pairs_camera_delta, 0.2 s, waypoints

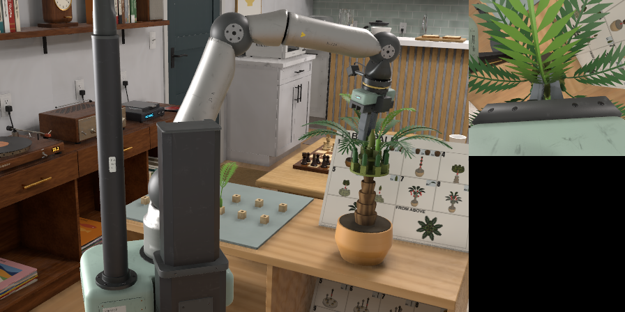R 329 -52 1470, -10 91 40, 80 -16 57, 11. Base. Camera 686, 2 -96 -28

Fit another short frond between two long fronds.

position x=+0 y=+0 z=+0 rotation rx=+0.2 ry=+0.0 rz=+0.1 grip=-11 | base forward=+0 left=+0 turn_left=+0.0
